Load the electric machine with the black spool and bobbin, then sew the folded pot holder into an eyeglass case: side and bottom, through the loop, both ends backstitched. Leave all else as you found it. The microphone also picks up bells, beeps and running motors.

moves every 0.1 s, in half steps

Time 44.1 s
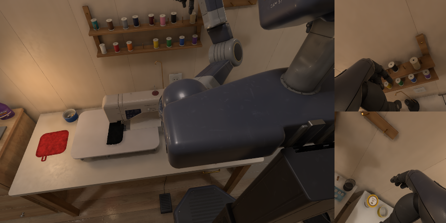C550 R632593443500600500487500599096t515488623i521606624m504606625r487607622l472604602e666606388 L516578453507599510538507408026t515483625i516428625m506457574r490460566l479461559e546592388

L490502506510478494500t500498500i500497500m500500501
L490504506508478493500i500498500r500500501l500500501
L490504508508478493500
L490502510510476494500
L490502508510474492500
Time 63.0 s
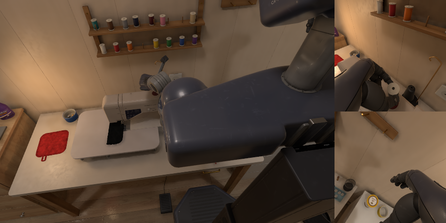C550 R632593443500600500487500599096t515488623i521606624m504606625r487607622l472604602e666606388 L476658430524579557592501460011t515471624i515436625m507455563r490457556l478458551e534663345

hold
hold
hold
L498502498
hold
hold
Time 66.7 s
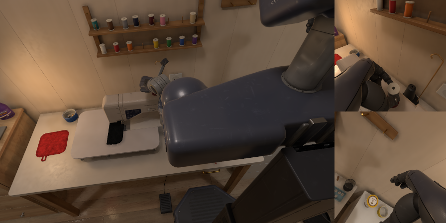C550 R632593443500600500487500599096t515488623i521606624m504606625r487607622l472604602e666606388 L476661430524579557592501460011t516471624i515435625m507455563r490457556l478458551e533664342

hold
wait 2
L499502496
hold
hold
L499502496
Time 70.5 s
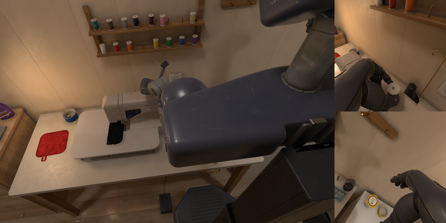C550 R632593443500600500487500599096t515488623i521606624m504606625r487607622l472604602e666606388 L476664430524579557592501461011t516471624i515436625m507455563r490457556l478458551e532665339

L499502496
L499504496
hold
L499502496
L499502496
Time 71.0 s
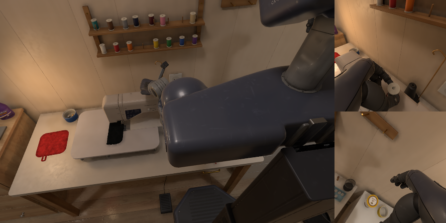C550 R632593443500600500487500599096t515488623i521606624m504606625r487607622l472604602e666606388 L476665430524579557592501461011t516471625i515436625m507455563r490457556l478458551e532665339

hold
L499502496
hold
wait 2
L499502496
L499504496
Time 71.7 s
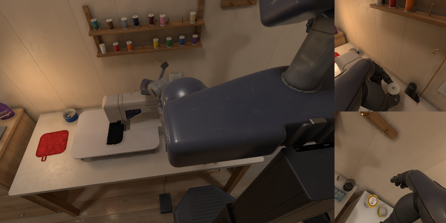C550 R632593443500600500487500599096t515488623i521606624m504606625r487607622l472604602e666606388 L476666430524579557592501461011t516471624i515436625m507455563r490457556l478458551e531666338

L499506496
L499508496
L498508498
L498506498
L498500498
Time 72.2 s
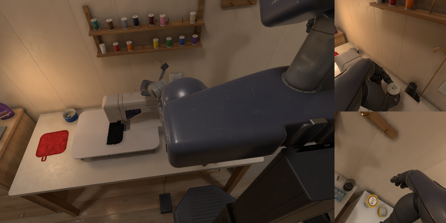C550 R632593443500600500487500599096t515488623i521606624m504606625r487607622l472604602e666606388 L476667430524579557592501461011t516471625i515436625m507455563r490457556l478458551e531666337

hold
L498500498
hold
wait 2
Lt501474491i504526490
L499500496t501488497i502512497
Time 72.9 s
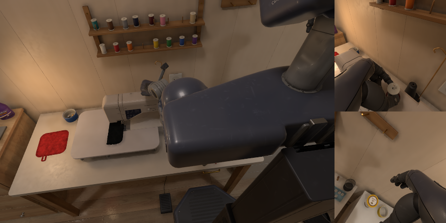C550 R632593443500600500487500599096t515488623i521606624m504606625r487607622l472604602e666606388 L476667430524579557592501460011t515471625i515436625m507455563r490457556l478458551e531666337

Lt500501500i501500500
Lt500502500i500499500
Lt500503500i500498500
Lt500503500i500497500
Lt500509500i500491500m500501504r500501502l500501501
Lt500512500i500488500m500500506r500501504l500500503
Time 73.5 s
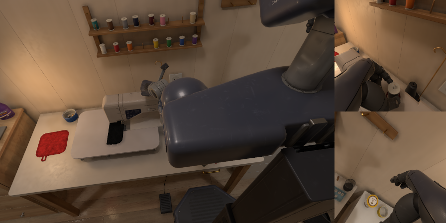C550 R632593443500600500487500599096t515488623i521606624m504606625r487607622l472604602e666606388 L476667430524579557592500460017t516475625i515431626m507455563r490457556l478458551e531666337

Li500491500m500500506r501503505l500501504
Lt500504500m500500506r500501506l501503504
Lm500501505r500500504l501502505
Lr500500504
Lm500500502r500500502
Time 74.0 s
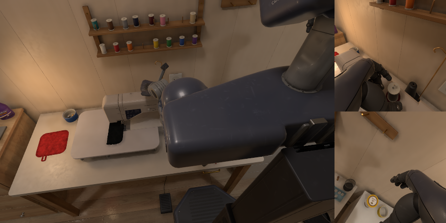C550 R632593443500600500487500599096t515488623i521606624m504606625r487607622l472604602e666606388 L476667430524579557592501460032t515486625i515421626m507457573r490459565l479461559e531666337

Lr500500502l500500501
Lr500500501
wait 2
L496482491
L493466484
L490462479
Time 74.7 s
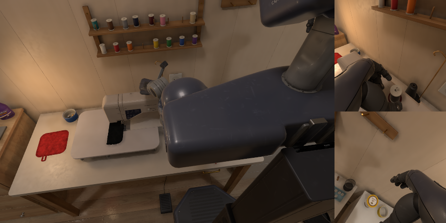C550 R632593443500600500487500599096t515488623i521606624m504606625r487607622l472604602e666606388 L475662428524579557592501461032t515486625i515421626m507456574r490459566l478461559e531665339

L489464477
L486470470502500498500
L485474466505500497500
L476480460507498497500
L468484452509498496500
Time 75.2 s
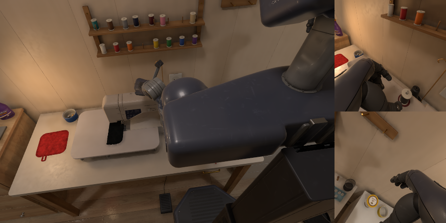C550 R632593443500600500487500599096t515488623i521606624m504606625r487607622l472604602e666606388 L471655420525576560592501461032t516486625i515421626m507456574r490459566l478461559e530666340

L461488446511498494500
L454488441512498492500e476510478
L451488442514498493500e479508485
L451490444513496495500
L448492448513494495500
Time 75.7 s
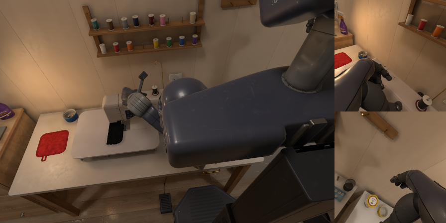C550 R632593443500600500487500599096t515488623i521606624m504606625r487607622l472604602e666606388 L458651405527567570593500464032t516486625i515421626m507456574r490459566l478461559e523669334

L447492452516494493500
L449496454516494493500
L450498458513494495500
L452496465513494497500
L453498469513494497500
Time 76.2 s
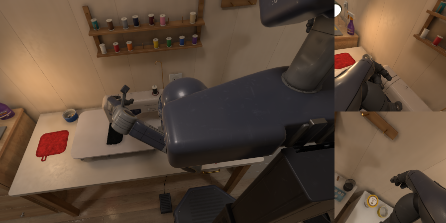C550 R632593443500600500487500599096t515488623i521606624m504606625r487607622l472604602e666606388 L445650394525555580595500470032t516486625i515421626m507456574r490459566l478461559e517670331

L459498473511494496500
L462500477511494496500
L465500480511496496500e467500427
L467498483509496496500e466496429
L478498489
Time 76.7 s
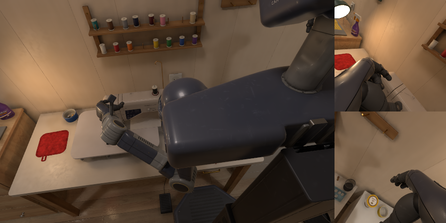C550 R632593443500600500487500599096t515488623i521606624m504606625r487607622l472604602e666606388 L435649389524547585596499473032t516486625i515421626m507456574r490459566l478461559e508670314

hold
hold
hold
hold
hold
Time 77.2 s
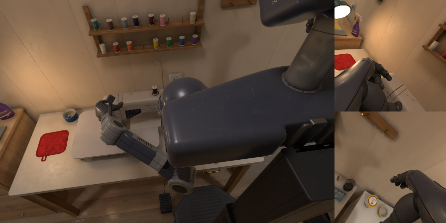C550 R632593443500600500487500599096t515488623i521606624m504606625r487607622l472604602e666606388 L435649389524547585596499474032t516486625i515421626m507456574r490459566l478461559e507670312

L501500496
hold
hold
hold
R498502498 L500502498e503504507
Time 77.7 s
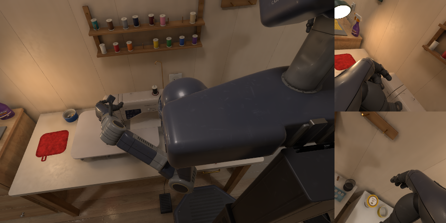C550 R632593443500600500487500599096t515488623i521606624m504606625r487607622l472604602e666606388 L435649389524547585596499474032t516486625i515421626m507456574r490459566l478461559e508670313

R498508498e500510500 L501510496e503512507
R500518498e500520500 L501520496e502522500
R501530496e500532502 L500530498e500532498
R499540496e500542500 L500540498e505540507
R498548498e500548500 L500548498e512544521
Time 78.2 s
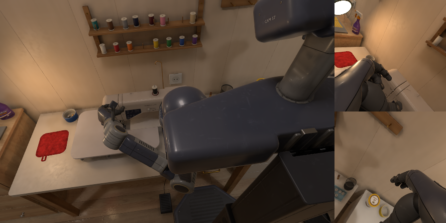C550 R632601443500600500487500599096t515488623i521606624m504606625r487607622l472604602e666613388 L435658389523547585596499474032t516486625i515421626m507456574r490459566l478461559e509677315

R500548498e500548498 L498550498e515544526
R500542498e500544500 L500544498e506540511
R499538496e500540500 L501540496e502540500
R499538496e500540500 L499540496e502540500
R499536496e500538502 L498538498e499540496
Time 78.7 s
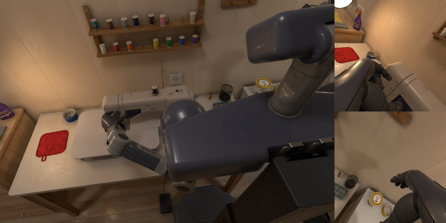C550 R632613443500600500487500599096t515488623i521606624m504606625r487607622l472604602e666625388 L435670389523547585596499474032t516486625i515421626m507456574r490459566l478461559e511689319

R498538498e500540502 L500538498e500540500
R500540498e500542500 L500540498e503540507
R500538498e500540500 L500538498e500540500
R498538498e500538500 L500538498e501540496
R498536498e500538502 L498536498e497538493
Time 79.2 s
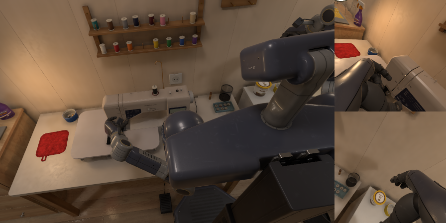C550 R632623443500600500487500599096t515488623i521606624m504606625r487607622l472604602e666636388 L435680389524547585596499474032t516486625i515421626m507456574r490459566l478461559e511700319

R499536496e500538502 L498538498e500538498
R499536496e500538500 L500538498e502538500
R500536498e500538500 L500538498e500538500
R500536498e500538502 L500538498e500540498
R498538498e500538502 L500538498e500540498
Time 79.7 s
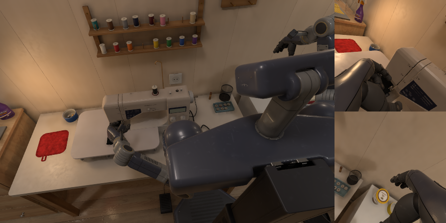C550 R632634443500600500487500599096t515488623i521606624m504606625r487607622l472604602e666647388 L435691389523547585596499474032t516486625i515421626m507456574r490459566l478461559e511710319

R498536498e500536502 L500536498e497540493
R500534498e500536502 L498534498e493540486
R500528498e499530504 L498530498e486538472
R498518498e499522504 L501520496e486528472
L501508496e495514487
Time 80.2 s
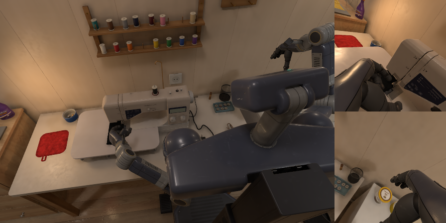C550 R632643443500600500487500599096t515488623i521606624m504606625r487607622l472604602e666656388 L435699389524547585596499474032t516486625i515421626m507456574r490459566l478461559e508720314

R499500496 Le500502500
hold
R500502498
hold
hold
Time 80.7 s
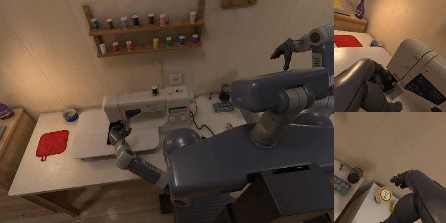C550 R632643443500600500487500599096t515488623i521606624m504606625r487607622l472604602e666656388 L435699389524547585596499474032t516486625i515421626m507456574r490459566l478461559e508720314

B495502498
B485508495
B474514491
B463520488
B454524485
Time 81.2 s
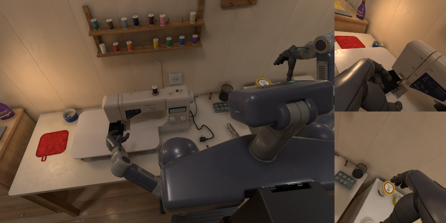C550 R631643427500600500490500600096t515488623i521606624m504606625r487607622l472604602e664656374 L432699379526547584596499471032t516486625i515421626m507456574r490459566l478461559e504720304

B449527483
B447528482
B447528482
B450527483
B456524485
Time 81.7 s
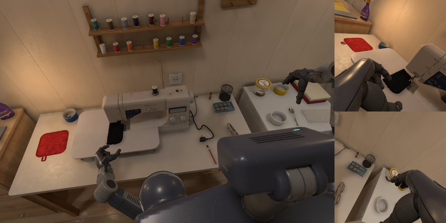C550 R626643391500600500497500600096t515488623i521606624m504606625r487607622l472604602e656656337 L425699357532547583593499464032t516486625i515421626m507456574r490459566l478461559e492720278

B464519488
B474514491
L504500504 B485508495
hold
hold
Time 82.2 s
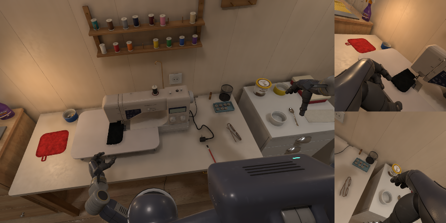C550 R624643379500600500499500600096t515488623i521606624m504606625r487607622l472604602e651656321 L422699350534547582593499462032t516486625i515421626m507456574r490459566l478461559e486720267

hold
hold
hold
hold
hold
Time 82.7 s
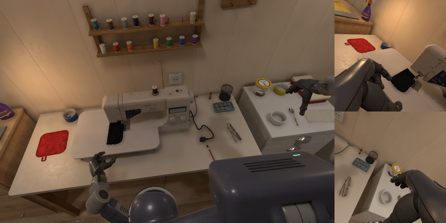C550 R624643380500600500499500600096t515488623i521606624m504606625r487607622l472604602e651656322 L423699350534547582593499462032t516486625i515421626m507456574r490459566l478461559e486720267

hold
hold
Ri499500500m500495500r500499500
Ri497500500m500471496r500482501l500495503
Ri495500500m501447477r501452490l503467506
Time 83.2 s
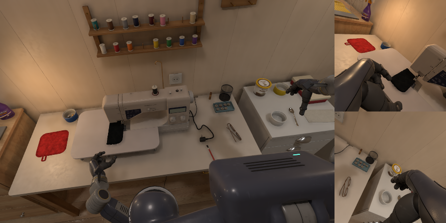C550 R624643380500600500499500600093t515488623i519606624m504585623r488594623l472600605e651656322 L423699350534547582593499462032t516486625i515421626m507456574r490459566l478461559e486720267

Rm502449460r502439461l507440489
Ri497500500m502471456r502458450l507444459
Rl502473455
Rm500499490r501498482l501496474
Rm500499497l500501491
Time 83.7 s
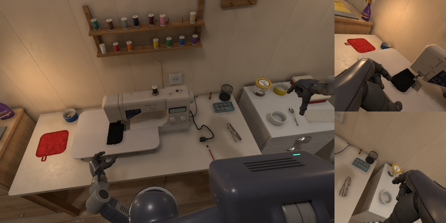C550 R624643380500600500499500600072t515488623i515605624m506544575r490540569l478539564e651656322 L423699350534547582593499462032t516486625i515421626m507456574r490459566l478461559e486720267

Rt500503501i500493502r500500495l501500496
R490504499502506502500t500511501i500484501e505500494
R480512502504512502500t500511501i500485501e509500487 Le500500500
R476516504506514503500t500512500i500490499e512500483
R476520504508516505500t500511500i500496500e512500481
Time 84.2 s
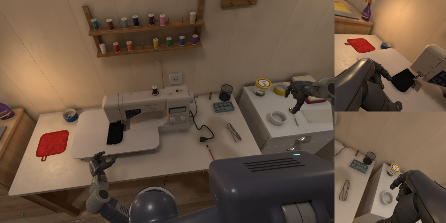C550 R620646381498600503508497600049t515502624i515587625m506543574r490540566l479539560e653656319 L423699350534547582593499462032t516486625i515421626m507456574r490459566l478461559e486720267

R473522506506516505500t500512500i500494500e512498483
R473522506506516505500t500506500i500494500e509496485
R471524505508518505500t500504500i500496500e509496487 Le502500502
R469526505507518507500t500503500i500496500l500500499e509494487
R467528505507520507500t500513499i501487499m500500498r500500498l500500498e507490491
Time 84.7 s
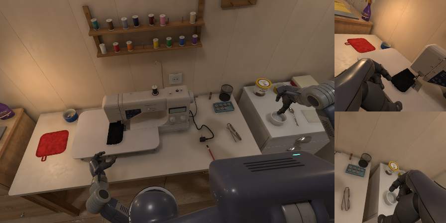C550 R612653383494599510525492596034t515512624i515580625m506543574r490540566l479539560e656654315 L423699350534547582593499462032t516486625i515421626m507456574r490459566l478461559e486721267

R465530505507522507500t500501500i500498500m500501500r501500500l500500499e502490498
R461536506507522507500i500505500m500500501r500500501e495498508
R457540508509522507500l500500501 Le500500500
R455542508509524507500
R453544508509526507500
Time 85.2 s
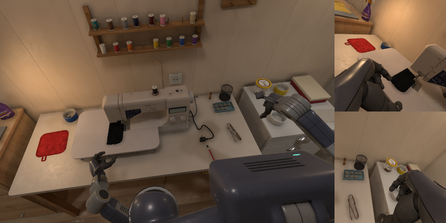C550 R601664386491598520546487588035t515513624i515581625m506543575r490540566l478539560e654656318 L423699351534547582593499462032t516486625i515421626m507456574r490459566l478461559e486721267

R453544508509526507500
R453548508509528507500e468514539
R451550507509528507500e470496539
R449552505511528507500e466492541 Le502498502
R447554503511530507500e458498544
